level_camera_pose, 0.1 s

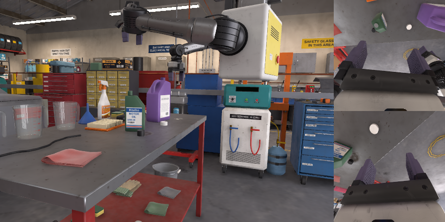R 58 -31 1440, 0 100 0, 81 0 58, 70. L -193 -230 1298, 0 100 0, 58 0 81, 94. Base. Camera 1135, 0 12 99, 100 -2 0
R515492610500600500581500558070 L452443574500600500558500581094 B500500500

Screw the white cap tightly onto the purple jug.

R510502607500600500583500555070 L452442574
